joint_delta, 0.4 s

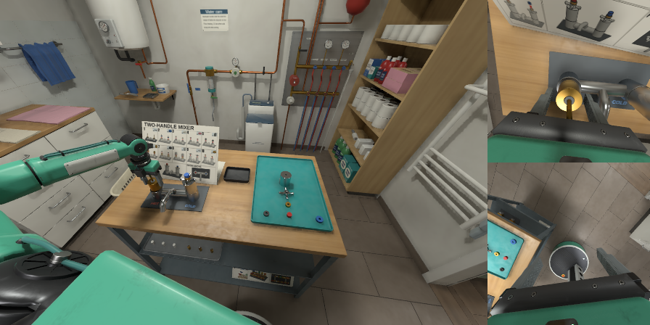R joints 100 83 -80 123 -78 105 -103, 420 -421 1142, 0 0 -100, -57 -82 0, 110. L joints 35 86 -47 98 85 -78 24, 467 596 918, 0 0 -100, 22 -98 0, 62. Torso joints 672. Base. Camera 133 30 1473, 71 26 -65, 35 -94 0

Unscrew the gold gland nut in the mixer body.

L494500506500500499004500 B500500500
